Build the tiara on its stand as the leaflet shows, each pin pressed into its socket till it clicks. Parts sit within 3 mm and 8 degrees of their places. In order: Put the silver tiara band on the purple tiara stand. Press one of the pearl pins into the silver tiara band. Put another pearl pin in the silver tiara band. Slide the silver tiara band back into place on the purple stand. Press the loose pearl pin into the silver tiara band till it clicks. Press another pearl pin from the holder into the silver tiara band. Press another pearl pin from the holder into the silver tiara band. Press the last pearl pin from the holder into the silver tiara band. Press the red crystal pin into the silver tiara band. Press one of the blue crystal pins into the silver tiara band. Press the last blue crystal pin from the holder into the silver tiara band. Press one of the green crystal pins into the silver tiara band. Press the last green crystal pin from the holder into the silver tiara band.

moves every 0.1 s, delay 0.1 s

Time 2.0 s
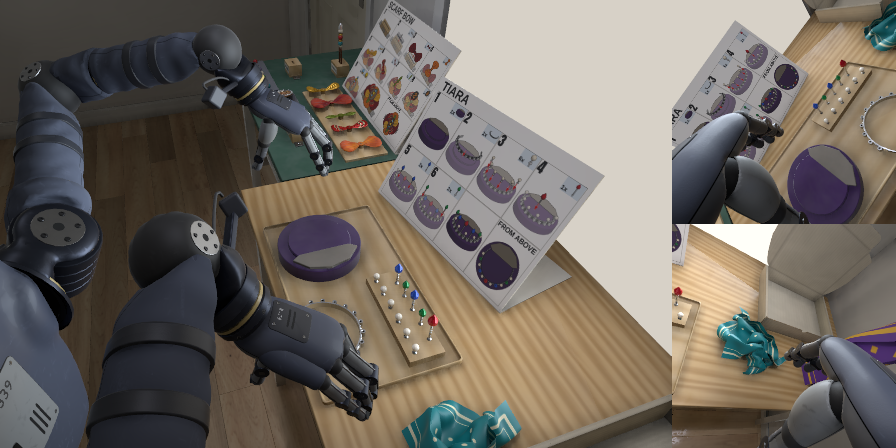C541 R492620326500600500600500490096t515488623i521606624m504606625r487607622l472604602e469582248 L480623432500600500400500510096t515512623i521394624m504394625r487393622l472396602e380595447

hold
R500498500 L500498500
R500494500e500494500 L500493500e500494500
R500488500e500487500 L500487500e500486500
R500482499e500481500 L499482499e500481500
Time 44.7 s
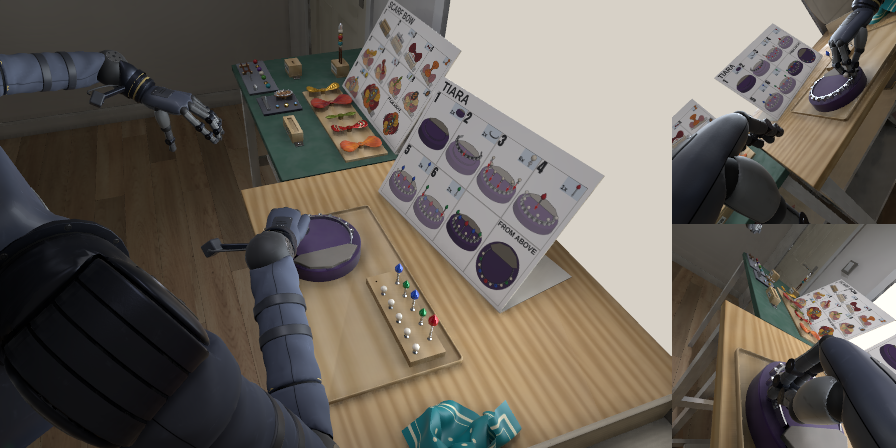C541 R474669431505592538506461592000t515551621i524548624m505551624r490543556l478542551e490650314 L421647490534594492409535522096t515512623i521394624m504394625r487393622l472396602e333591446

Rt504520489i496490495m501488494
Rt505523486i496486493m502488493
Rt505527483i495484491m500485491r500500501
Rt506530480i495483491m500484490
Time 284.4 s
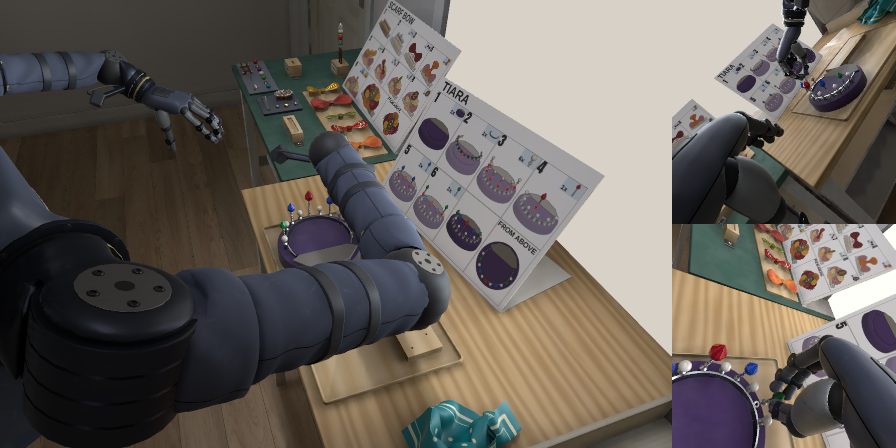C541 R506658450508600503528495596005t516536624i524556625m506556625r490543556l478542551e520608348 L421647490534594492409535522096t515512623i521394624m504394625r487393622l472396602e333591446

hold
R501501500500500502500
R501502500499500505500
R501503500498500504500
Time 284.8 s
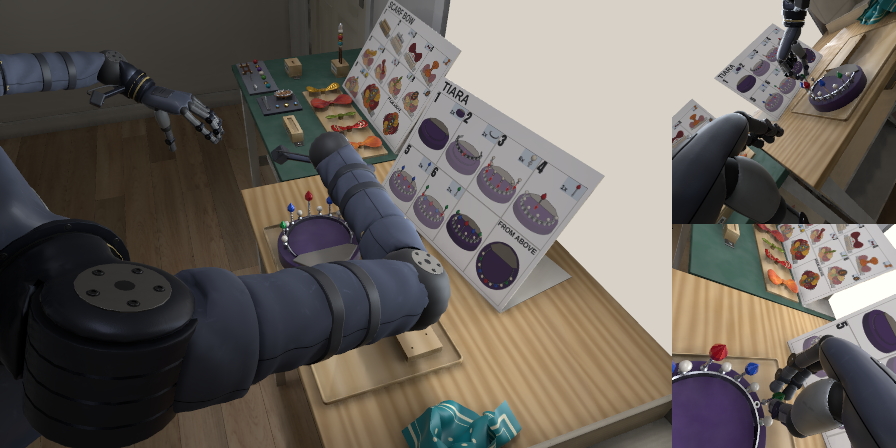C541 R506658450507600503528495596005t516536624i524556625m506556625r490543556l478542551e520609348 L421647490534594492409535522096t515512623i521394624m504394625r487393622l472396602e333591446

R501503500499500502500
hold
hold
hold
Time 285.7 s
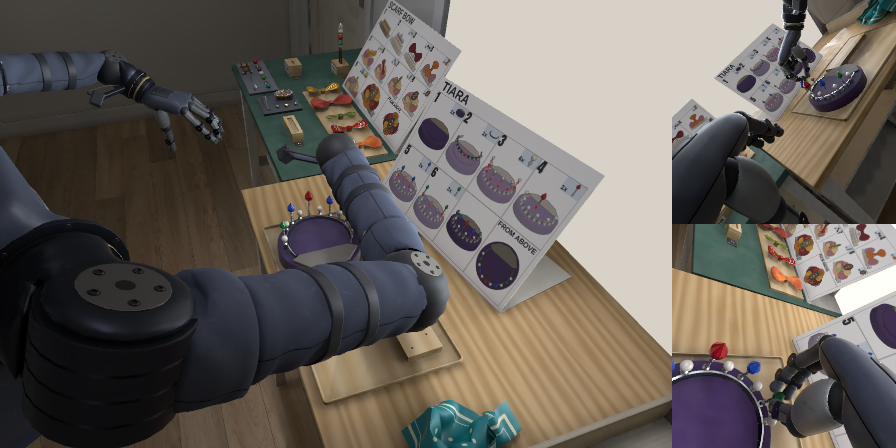C541 R506660450503600501528498596005t516536624i524556625m506556625r490543556l478542551e520609348 L421647490534594492409535522096t515512623i521394624m504394625r487393622l472396602e333591446

hold
hold
R500502500t500509497i499496498m500494497
R499502499t500507498i499497499m500496498
Rt500502500i500499500m500499500
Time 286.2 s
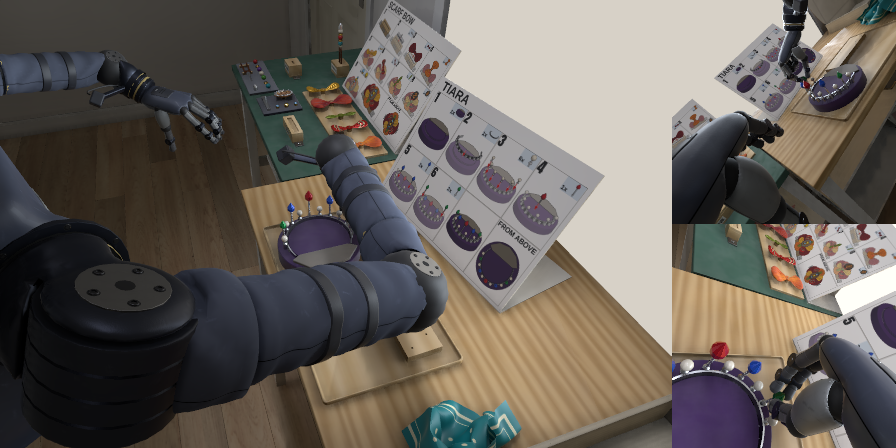C541 R506661450503600501528498596004t515536624i524556624m506556624r490543556l478542551e520609348 L421647490534594492409535522096t515512623i521394624m504394625r487393622l472396602e333591446

R500500500t500499500i500501500m500501500
R501499500t500498500i500503500m500503500
R500497499t500498500i500503500m500503500
R500497499t500498500e502495500
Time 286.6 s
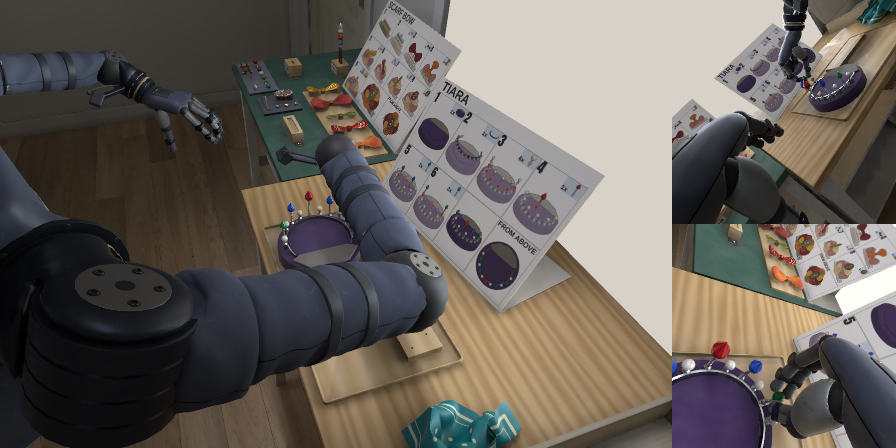C541 R505660450503600501528498596008t515535624i524558625m506558625r490543556l478542551e520609348 L421647490534594492409535522096t515512623i521394624m504394625r487393622l472396602e333591446

Rt500499500i500502500m500502500r500499502l500499501
Rt500499500i500502500m500502500r500499504
Rt500503501i500497501m501497501r500498510l501498508
Rt500504501i500497501
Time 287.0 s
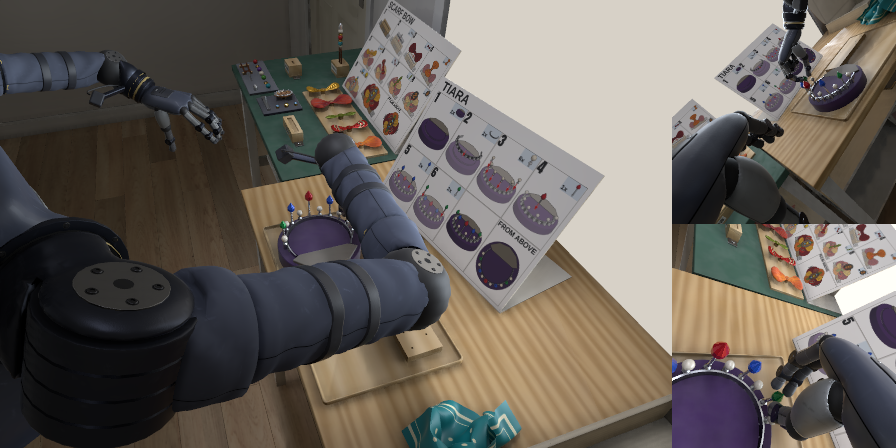C541 R505660450503600501528498596012t515533624i524560625m506560625r490541559l478541552e520608348 L421647490534594492409535522096t515512623i521394624m504394625r487393622l472396602e333591446

Rt500505500i500495500m500495500
Rt500504500i500493500m500494500
Rt500501499m500499499
Rt500506498i499498498m500498498r500500499
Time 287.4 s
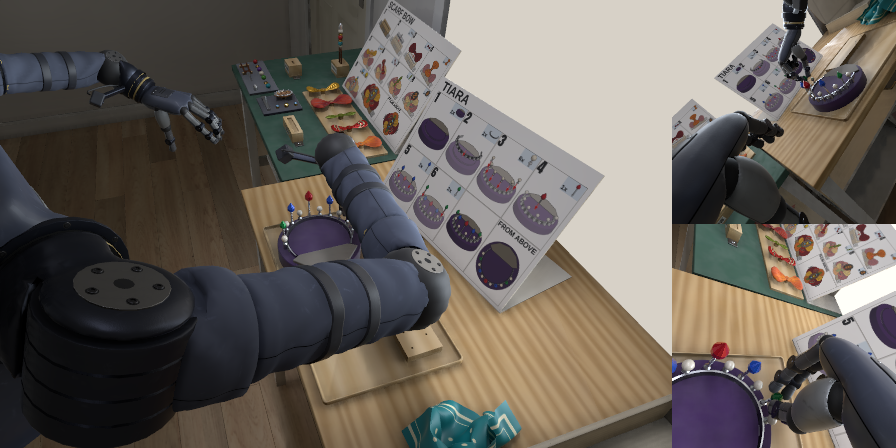C541 R505660450503600501528498596005t515535625i524555627m506556626r490540566l479539559e520608348 L421647490534594492409535522096t515512623i521394624m504394625r487393622l472396602e333591446

Rt501512496i499498498m500497498r500500498l500500498
Rt501513496m500496498r500500497
Rt501511497r500500497l501500497
Rt501509497i499496498m499495498r500500497
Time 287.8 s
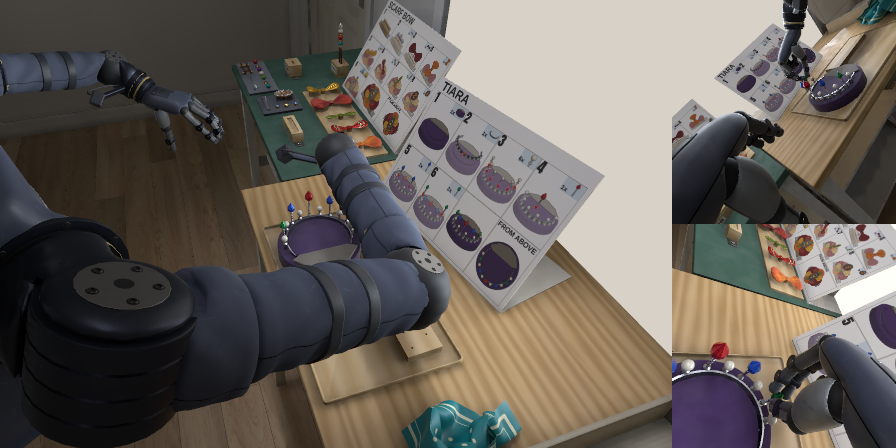C541 R505660450503600501528498596003t515538624i524555626m507557625r490540564l479539558e520608348 L421647490534594492409535522096t515512623i521394624m504394625r487393622l472396602e333591446

R500501501r500500497l501500498
R501502501m499494497r500500497l500500498
R501503501t501506498i499497499m500495498r500500497l500500498
R501504500i499498499r500501498l500501498
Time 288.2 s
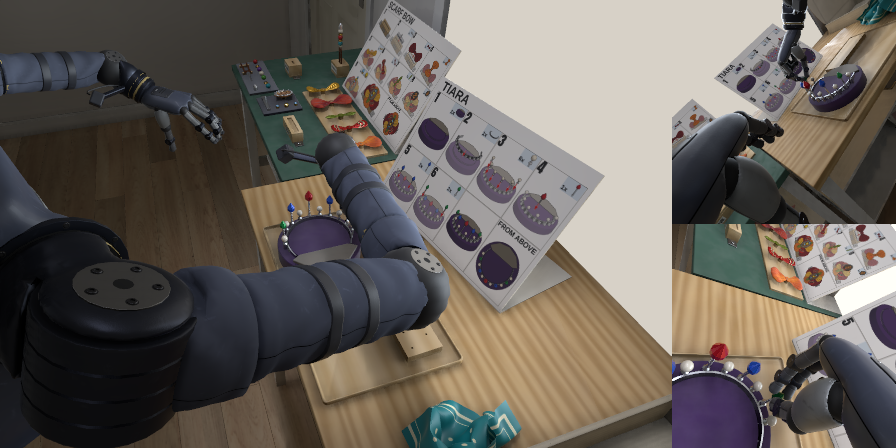C541 R506660450503600502528498596002t515538624i524554625m506556625r490540560l479539555e520608348 L421647490534594492409535522096t515512623i521394624m504394625r487393622l472396602e333591446

R500506499m500496498l500501499
R500507499
R501508499
R500508499r500501501l500500501
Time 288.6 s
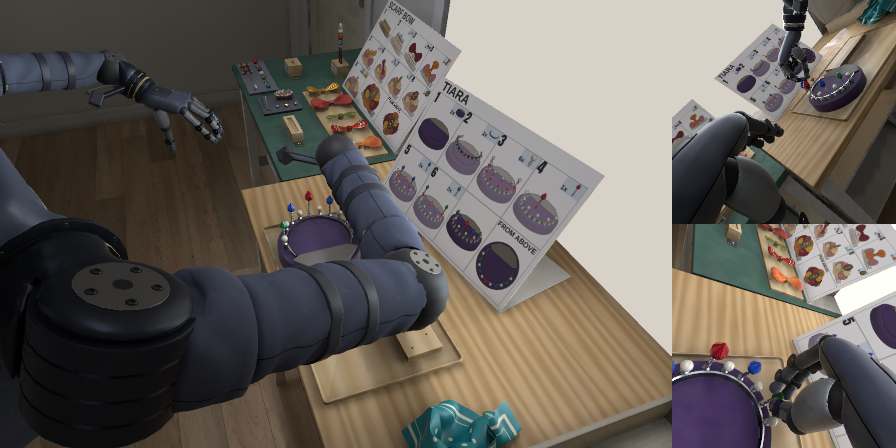C541 R506661450503600502528497596003t515538624i524555625m506556625r490541559l479540553e520609348 L421647490534594492409535522096t515512623i521394624m504394625r487393622l472396602e333591446

R500509498
R500510498t501508498i499497499m500495498
hold
Rt501510497i499496499m500494498r500500498l500500499
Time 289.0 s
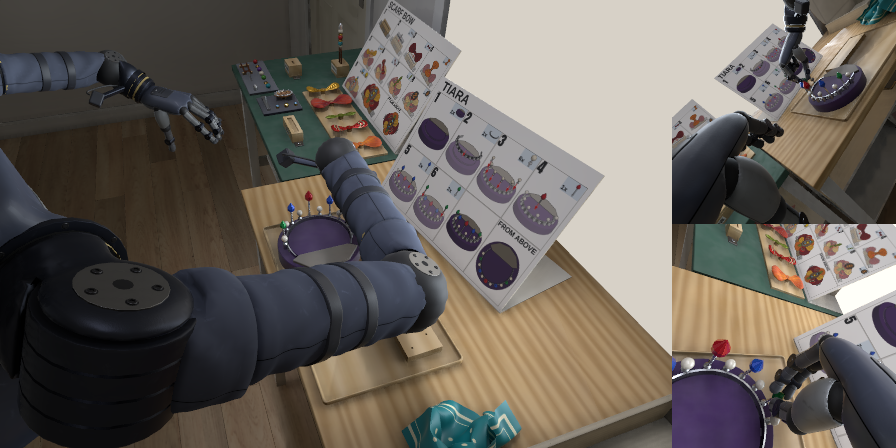C541 R506662450503600502528497596003t515538624i523555625m506556625r490542560l479540554e520609348 L421647490534594492409535522096t515512623i521394624m504394625r487393622l472396602e333591446

hold
Rt501512496i499494498m500493497r500501497l500501498
Rt501509497i499496499m500495498r500501499
R500505500t500503499i500499499m500498499r500500501l500500501
R500502500t500499500i500501500m500501500
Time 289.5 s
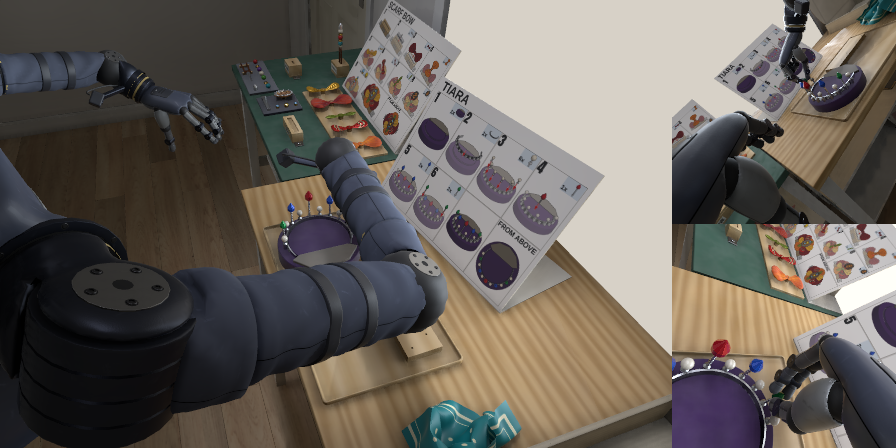C541 R506662450503600502528497596002t516538624i524555625m506556625r490542558l478541552e520609348 L421647490534594492409535522096t515512623i521394624m504394625r487393622l472396602e333591446

R500500500t500498500i500503500m500502500
R500497501t500497500i500504500m500504500
R500491501t500496500i500505500m500505500
R499484500t500495500i500505500m500505500r500499503l500500502
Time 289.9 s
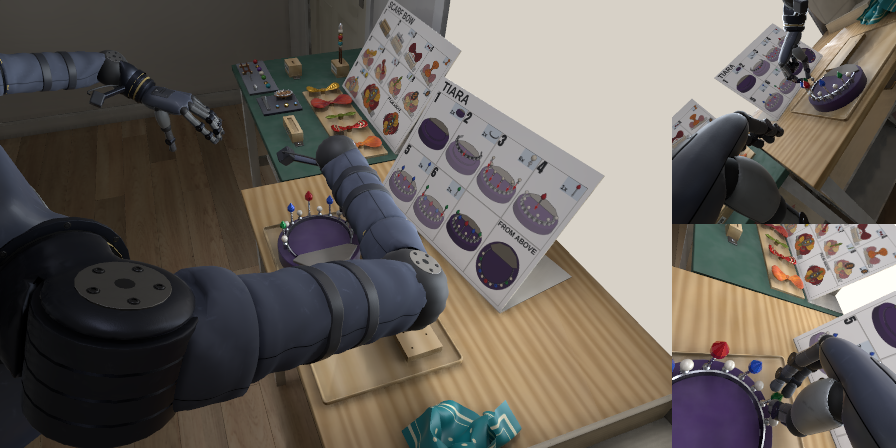C541 R506661450503600501528498596008t515535624i524558625m506559625r490542559l478541554e520609348 L421647490534594492409535522096t515512623i521394624m504394625r487393622l472396602e333591446

R498474497r500499505
R498466494t500496500i500504500m500503500
R497462487t500489500i500511500m500510500r500499503l500500502
R495461481t500481500i500519500m500518500r500500502e515483491
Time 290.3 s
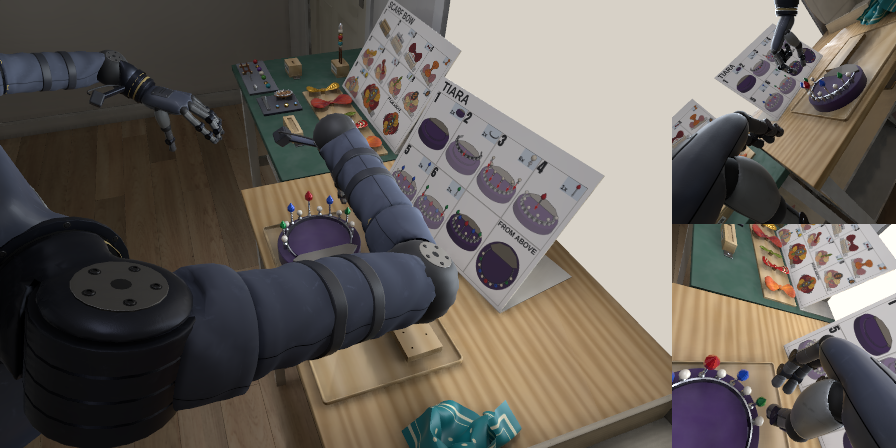C541 R505649449503600502529498596019t515530624i524564625m506564625r490541564l478541556e522605348 L421647490534594492409535522096t515512623i521394624m504394625r487393622l472396602e333591446

R494467479t500476500i500524500m500523500r500500502l501499503
R494474481i500517500l501498503
R495483486
R497490491
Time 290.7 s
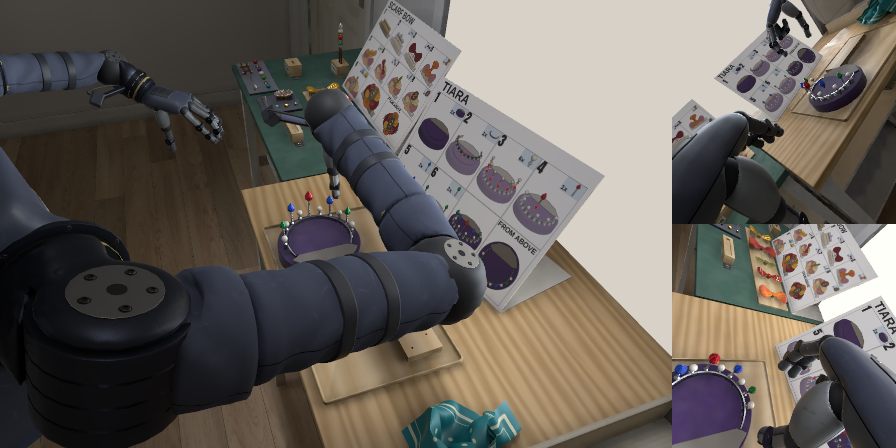C541 R502635440503600502529497596067t515506624i524588625m506588625r490541566l479539559e528599344 L421647490534594492409535522096t515512623i521394624m504394625r487393622l472396602e333591446

R499496495
hold
R500500500
hold
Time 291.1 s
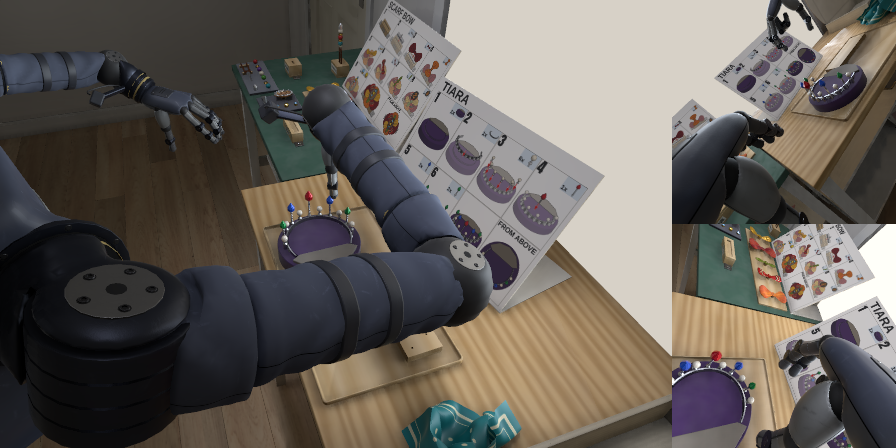C541 R502633439503600501528498596070t515504624i524589625m506589625r490541566l479539560e529598342 L421647490534594492409535522096t515512623i521394624m504394625r487393622l472396602e333591446

hold
hold
hold
hold
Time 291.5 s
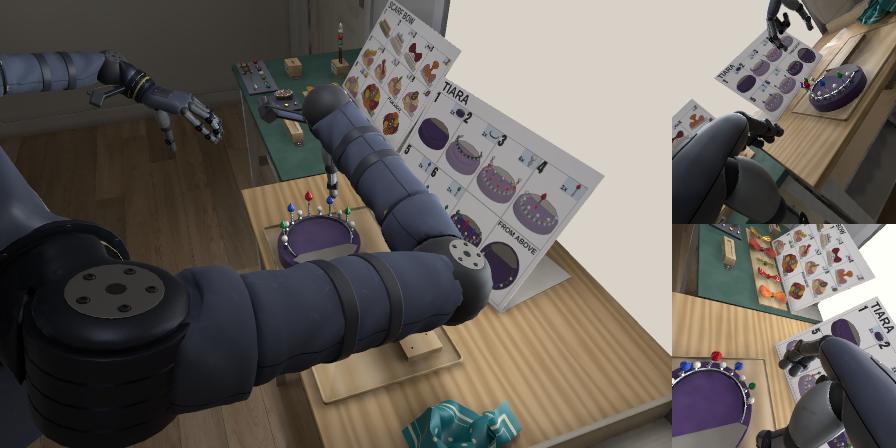C541 R502633439503600501528498596070t515504624i524589625m506589625r490541566l479539560e529598342 L421647490534594492409535522096t515512623i521394624m504394625r487393622l472396602e333591446

hold
hold
hold
hold
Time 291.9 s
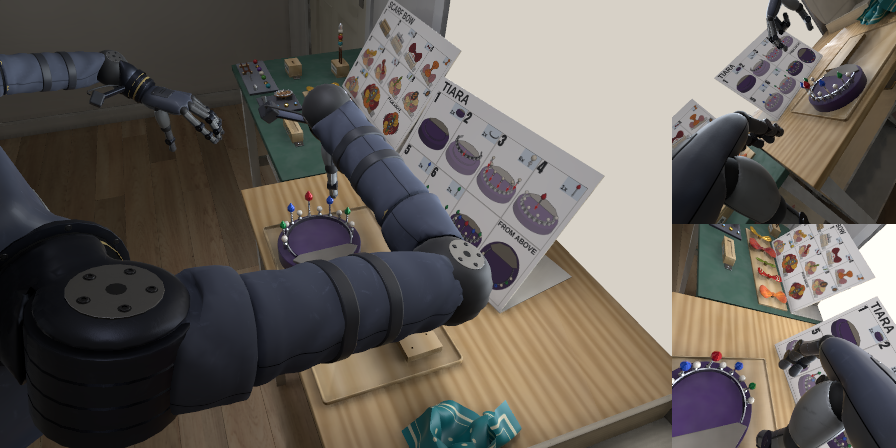C541 R502633439503600501528498596070t515504624i524589625m506589625r490541566l479539560e529598342 L421647490534594492409535522096t515512623i521394624m504394625r487393622l472396602e333591446

done
